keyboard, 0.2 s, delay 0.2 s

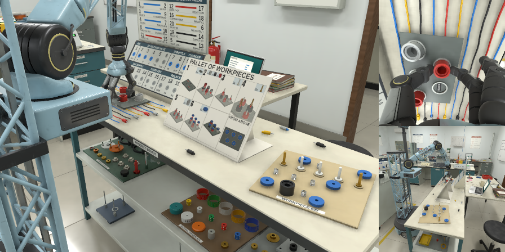R -329 521 1547, 2 100 -3, -73 0 -68, 34, tips 0 -30 176, 30 95 176, 0 27 177, -30 94 176. Base. Camera 566, 0 41 91, 100 1 0

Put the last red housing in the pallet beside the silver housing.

> z2 thumb 0 -1 0 middle 0 1 0
